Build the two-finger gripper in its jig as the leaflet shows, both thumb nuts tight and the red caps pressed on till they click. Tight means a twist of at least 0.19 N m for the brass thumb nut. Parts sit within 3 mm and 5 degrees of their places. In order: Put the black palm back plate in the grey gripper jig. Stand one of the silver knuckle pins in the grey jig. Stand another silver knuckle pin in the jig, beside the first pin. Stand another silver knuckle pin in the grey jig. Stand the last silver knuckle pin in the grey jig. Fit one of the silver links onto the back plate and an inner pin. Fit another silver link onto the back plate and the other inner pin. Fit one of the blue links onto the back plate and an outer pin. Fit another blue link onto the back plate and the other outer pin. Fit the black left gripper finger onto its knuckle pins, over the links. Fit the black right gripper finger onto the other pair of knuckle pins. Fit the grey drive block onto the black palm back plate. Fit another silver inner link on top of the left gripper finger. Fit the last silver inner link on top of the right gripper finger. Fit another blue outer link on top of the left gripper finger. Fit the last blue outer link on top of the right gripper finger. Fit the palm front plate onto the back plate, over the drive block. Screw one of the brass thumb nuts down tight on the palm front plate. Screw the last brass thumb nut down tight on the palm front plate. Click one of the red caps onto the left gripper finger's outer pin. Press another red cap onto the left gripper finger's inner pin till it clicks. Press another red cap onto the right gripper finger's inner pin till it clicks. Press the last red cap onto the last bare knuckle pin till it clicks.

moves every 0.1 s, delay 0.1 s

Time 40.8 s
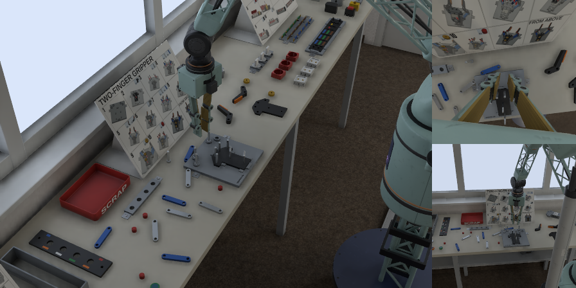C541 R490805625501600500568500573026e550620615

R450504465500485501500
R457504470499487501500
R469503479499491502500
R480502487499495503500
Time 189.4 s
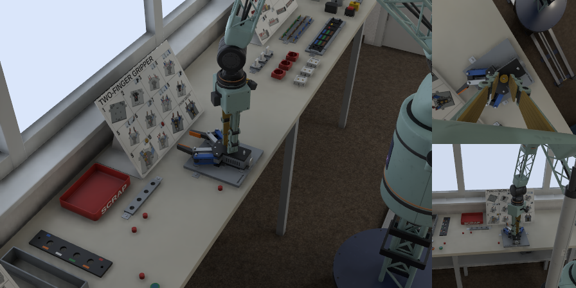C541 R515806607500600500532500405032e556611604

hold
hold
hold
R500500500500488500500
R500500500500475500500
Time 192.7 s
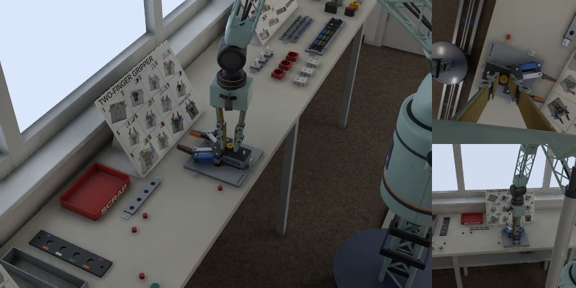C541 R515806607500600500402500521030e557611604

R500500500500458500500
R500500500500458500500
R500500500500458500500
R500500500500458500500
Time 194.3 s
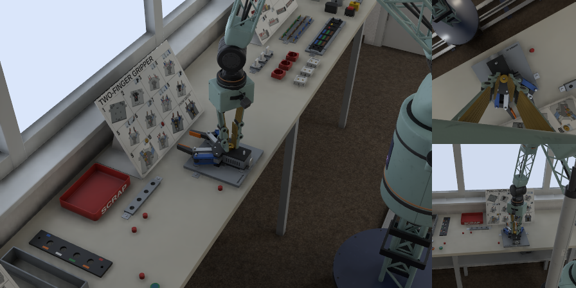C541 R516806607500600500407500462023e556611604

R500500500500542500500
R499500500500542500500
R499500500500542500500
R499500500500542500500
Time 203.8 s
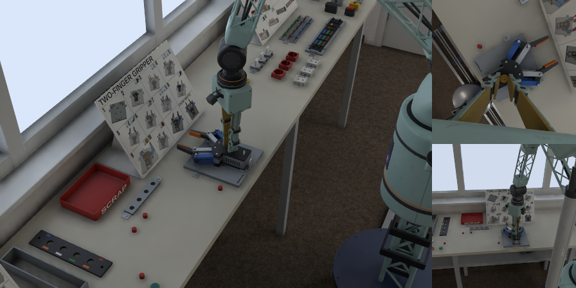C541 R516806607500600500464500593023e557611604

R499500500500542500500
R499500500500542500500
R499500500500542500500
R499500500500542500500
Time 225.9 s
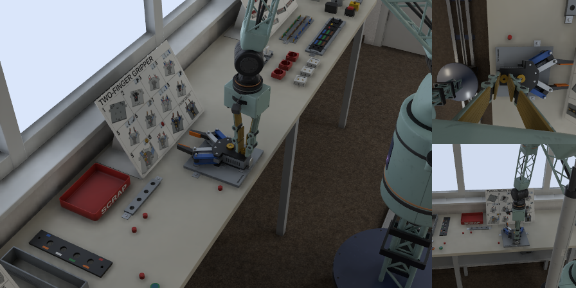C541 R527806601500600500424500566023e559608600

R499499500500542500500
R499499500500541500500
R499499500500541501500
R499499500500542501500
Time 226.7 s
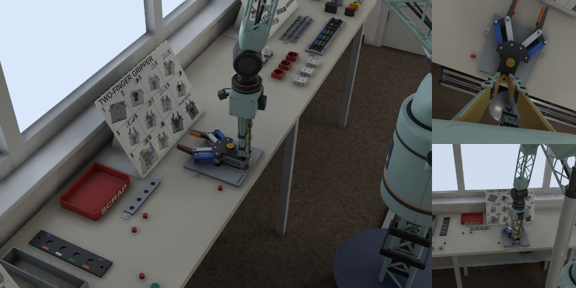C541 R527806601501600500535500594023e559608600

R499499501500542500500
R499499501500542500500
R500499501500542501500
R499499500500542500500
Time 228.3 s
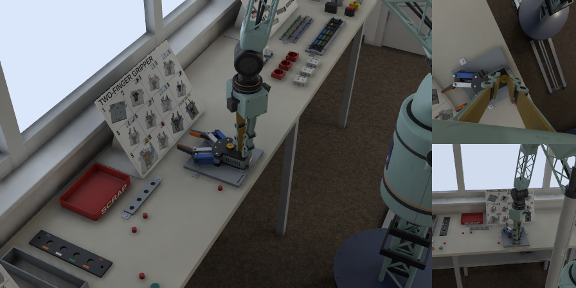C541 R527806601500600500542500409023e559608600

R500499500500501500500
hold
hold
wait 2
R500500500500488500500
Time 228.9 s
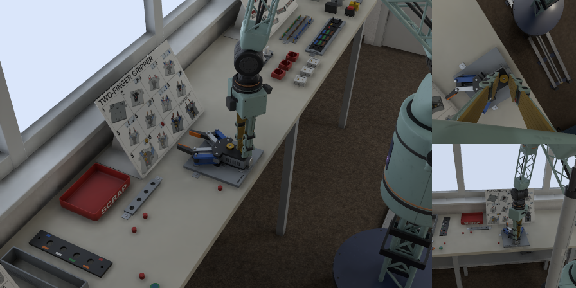C541 R527806601500600500536500407030e559608600

R500500500500475500500
R500500500500465500500
R500500500500461500500
R500500500500458500500
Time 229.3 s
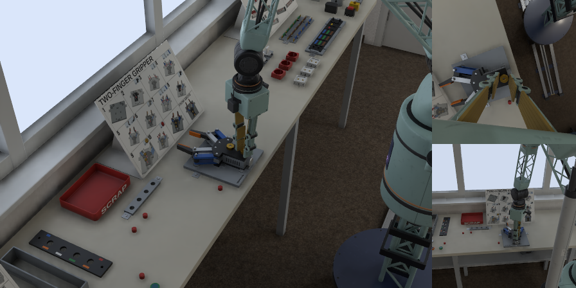C541 R527806601500600500562500421030e559608600

R500500500500458500500
R500500500500458500500
R500500500500458500500
R500500500500458500500
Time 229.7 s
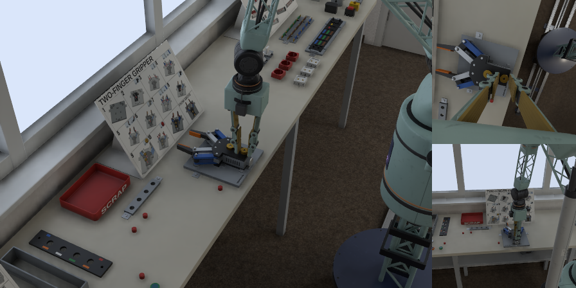C541 R527806601500600500596500470030e559608600

R500500500500458500500
R500500500500458500500
R500500500500458500500
R500500500500458500500
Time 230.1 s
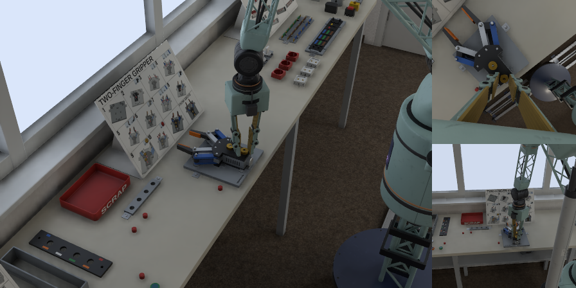C541 R527806601500600500595500530030e559608600

R500500500500458500500
R500500500500458500500
R500500500501458500500
R500500500501458500500
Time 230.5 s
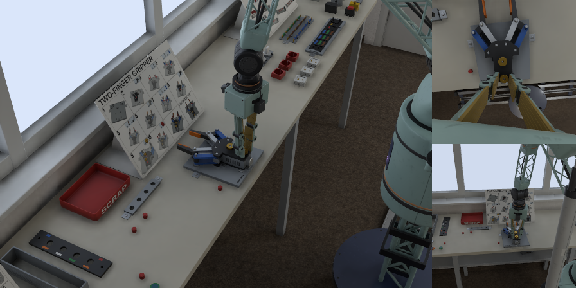C541 R527806601500600500561500580030e559608600

R500500500500458500500
R500500501500459500500
R500500500500459500500
R500500499500458500500
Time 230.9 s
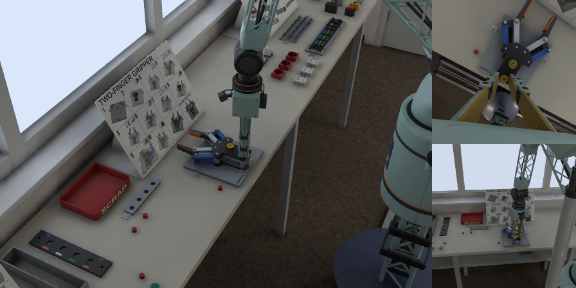C541 R527806602500600500504500600030e559608600

R500500500500458500500
R500500501500458500500
R500500500500458500500
R500500500500458500500
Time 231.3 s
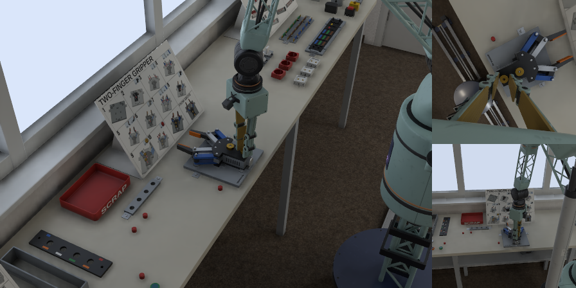C541 R527806601500600500447500585030e559608600

R500500500500458500500
R500500500500458500500
R500500500500459500500
R500500500500458500500
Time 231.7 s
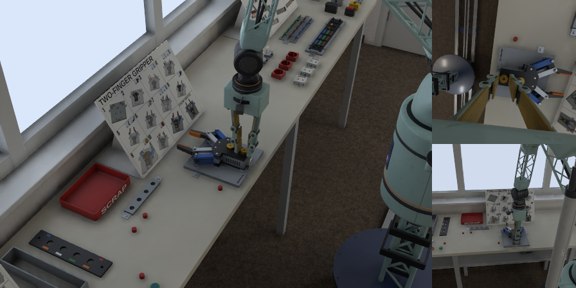C541 R527806601500600500408500539030e559608600

R500500500500458500500
R500500500500458500500
R500500500500458500500
R500500500500458500500
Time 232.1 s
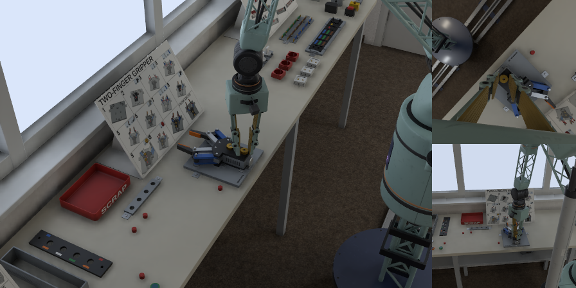C541 R527806601500600500402500480030e559608600

R500500500500458500500
R500500500500459500500
R500500500500463500500
R500500500500470500482
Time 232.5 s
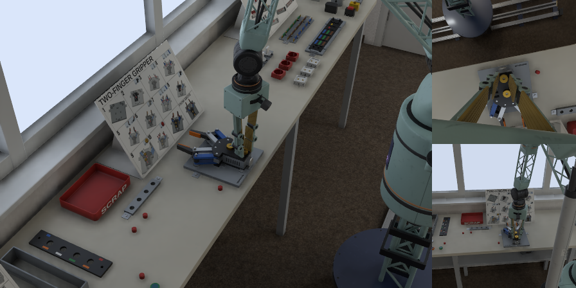C541 R527806601500600500431500427030e559608600

R500500500500482500500
R500500500500495500500
R500500500500511500500
R500500500500524500500
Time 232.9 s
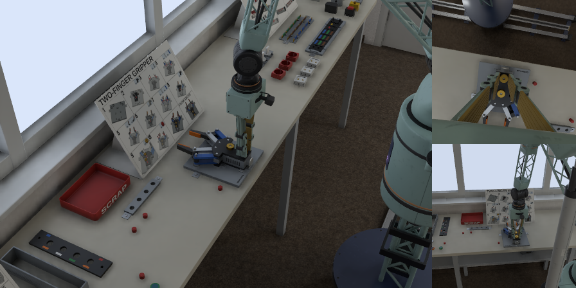C541 R527806601500600500455500411024e559608600

R500500500500535500500
R500500500500540500500
R500500500500542500500
R500500500500542500500
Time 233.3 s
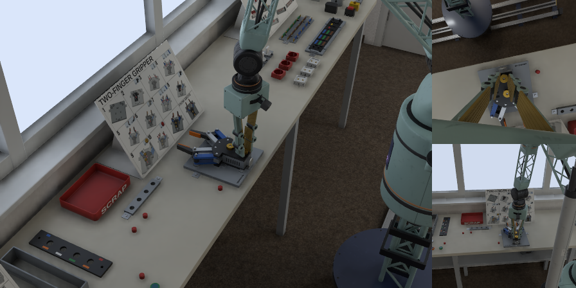C541 R527806601500600500421500439023e559608600

R500500500500542500500
R500500500500542500500
R500500500500542500500
R500500500500542500500
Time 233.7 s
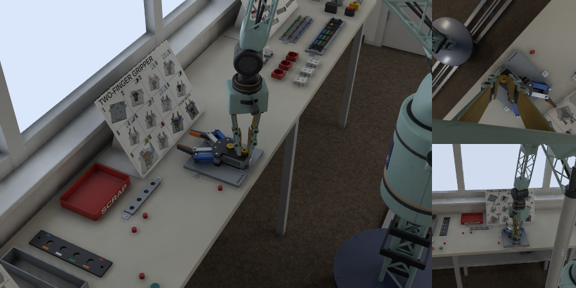C541 R527806601500600500400500495023e559608600

R500500500500542500500
R500500500500542500500
R500500500500542500500
R499500500500541500500
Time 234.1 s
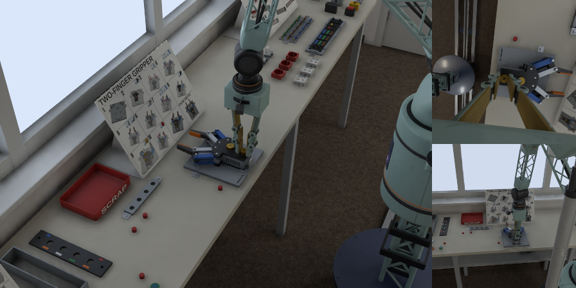C541 R527806601500600500415500553023e559608600

R499500500500541500500
R499500500500542500500
R499500500500542500500
R499500500500542500500
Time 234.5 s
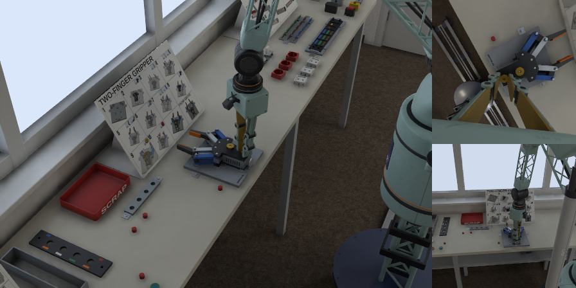C541 R527806601500600500461500592023e559608600

R499500500500542500500
R499500500500542500500
R499500500500542500500
R499500500500542500500
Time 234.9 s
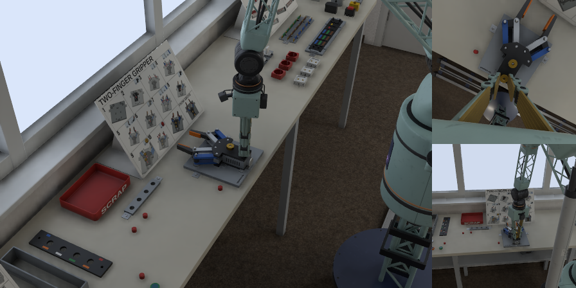C541 R527806601500600500520500598023e559608600

R499500500500542500500
R499499501500542500500
R499499501500542500500
R499500500500542500500
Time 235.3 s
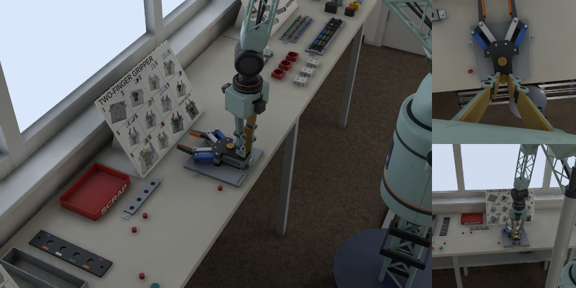C541 R527806601500600500572500569023e559608600

R499500500500542500500
R499499500500542500500
R500499501500542500500
R500499501500542500500
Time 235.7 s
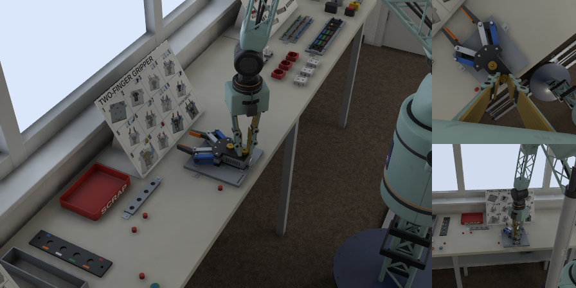C541 R527806601500600500599500515023e559608600

R500499500500542500500
R499499500500542500500
R500499500500542500500
R500499501500542500500
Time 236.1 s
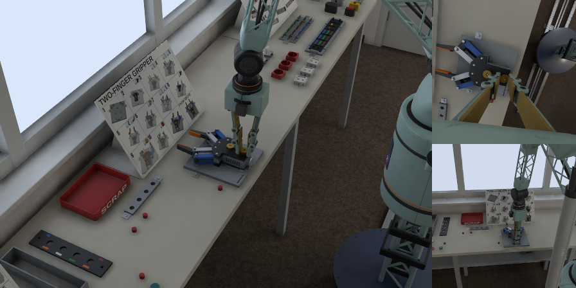C541 R527806601500600500590500456023e559608600

R500499500500541500500
R500499500500537500500
R500499500500531500510
R500499500500519500507
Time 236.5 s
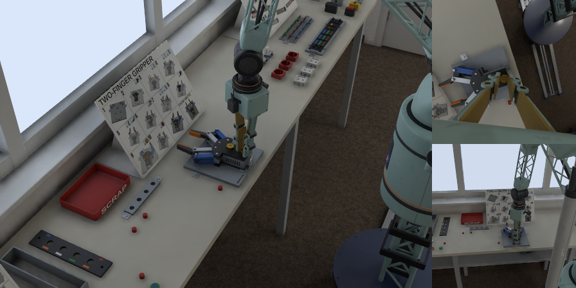C541 R527806601500600500551500414023e559608600

hold
hold
hold
R500500500500500500500
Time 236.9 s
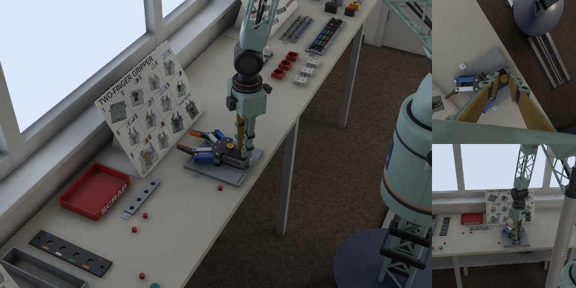C541 R527806601500600500536500407031e559608600

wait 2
R500500500500488500500
R500500500500475500500
R500500500500465500500
R500500500500460500500
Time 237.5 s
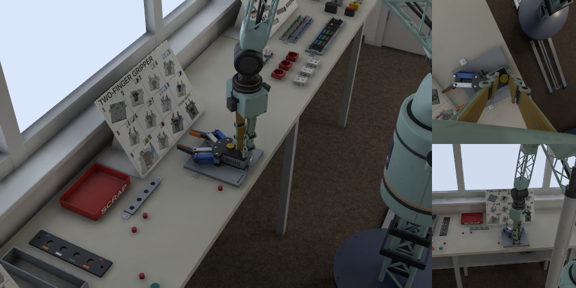C541 R527806601500600500551500414030e559608600

R500500500500458500500
R500500500500458500500
R500500500500458500500
R500500500500458500500
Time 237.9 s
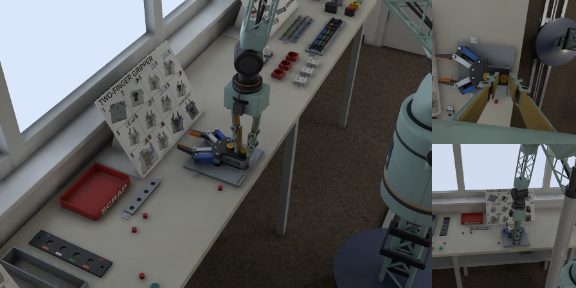C541 R527806601500600500590500456030e559608600

R500500500500458500500
R500500500500458500500
R500500500500458500500
R500500500500458500500
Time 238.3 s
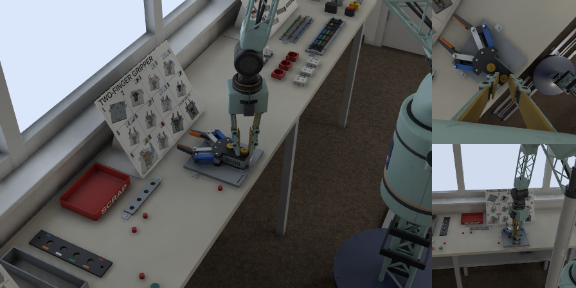C541 R527806601500600500599500516030e559608600

R500500500500458500500
R500500500500458500500
R500500500500458500500
R500500500500458500500
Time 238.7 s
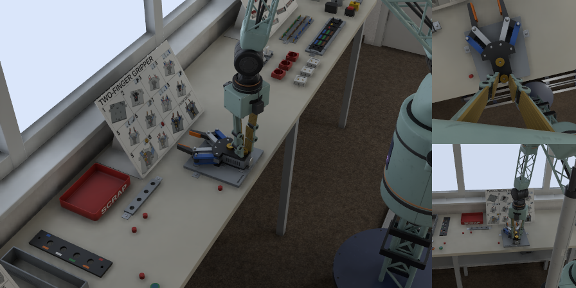C541 R527806601500600500572500569030e559608600

R500500500500459500500
R500500500500459500500
R500500500501458500500
R500500500501458500500
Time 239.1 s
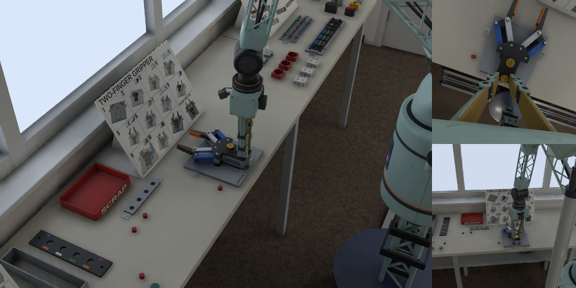C541 R527806601500600500520500598030e559608600

R500500500500458500500
R500500500500458500500
R500500500500458500500
R500500500500458500500
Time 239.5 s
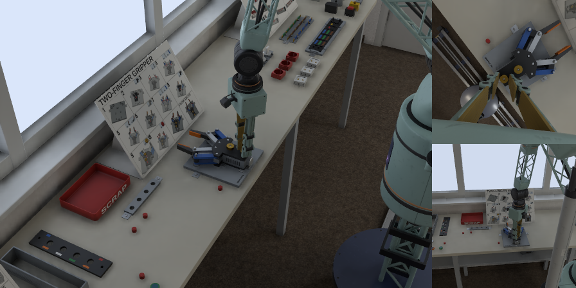C541 R527806601500600500460500592030e559608600

R500500501500458500500
R500500500500458500500
R500500499500459500500
R500500500500459500500
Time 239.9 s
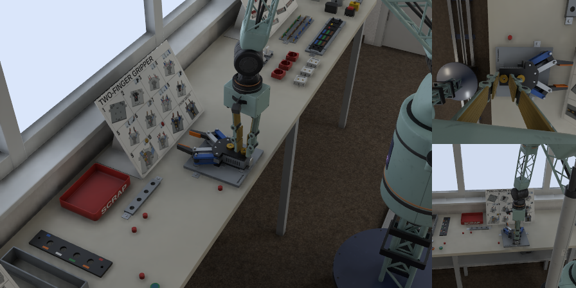C541 R527806601500600500415500552030e559608600

R500500500500458500500
R500500500500458500500
R500500500500458500500
R500500500500458500500
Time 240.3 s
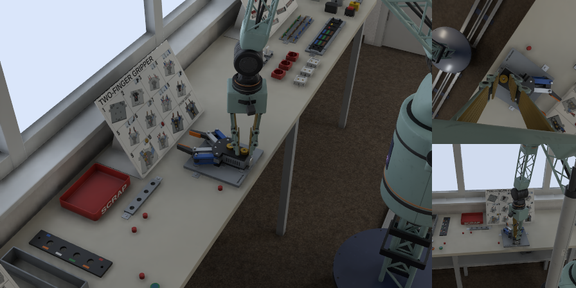C541 R527806601500600500400500495030e559608600

R500500500500458500500
R500500500500458500500
R500500500500459500500
R500500500500463500500
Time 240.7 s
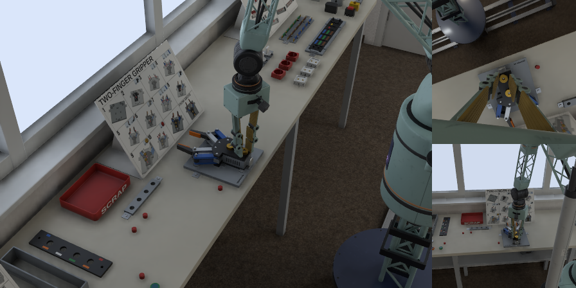C541 R527806601500600500421500438030e559608600

R500500500500469500482
R500500500500482500500
R500500500500495500500
R500500500500511500500
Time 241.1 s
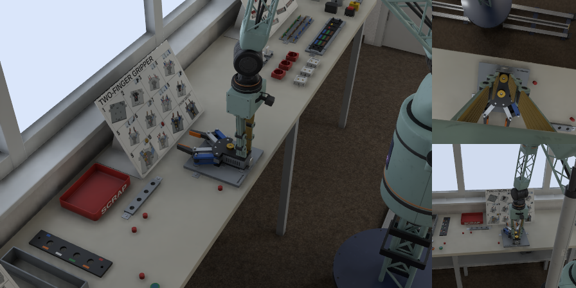C541 R527806601500600500455500411025e559608600

R500500500500525500500
R500500500500535500500
R500500500500540500500
R500500500500542500500
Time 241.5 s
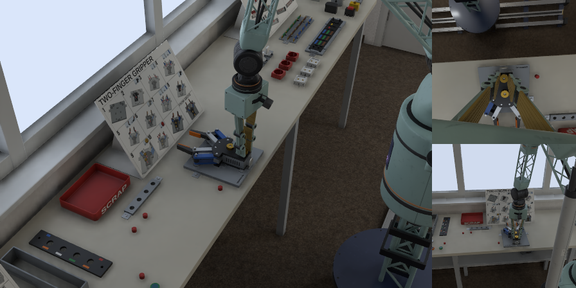C541 R527806601500600500431500428023e559608600

R500500500500542500500
R500500500500542500500
R500500500500542500500
R500500500500542500500
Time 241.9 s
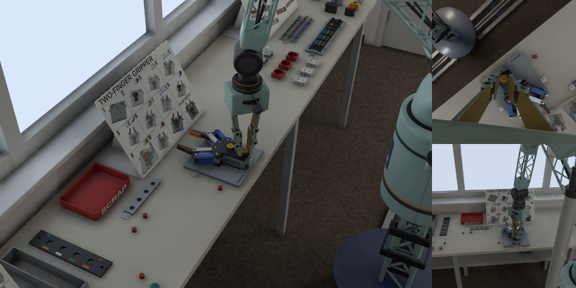C541 R527806601500600500402500480023e559608600

R500500500500541500500
R500500500500541500500
R500500500500542500500
R500500500500542500500
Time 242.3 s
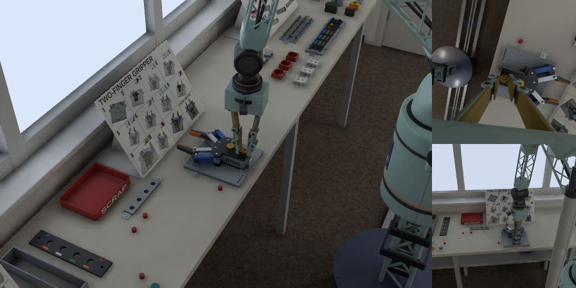C541 R527806601500600500408500539023e559608600

R500500500500542500500
R499500500500542500500
R499500500500542500500
R499500500500542500500
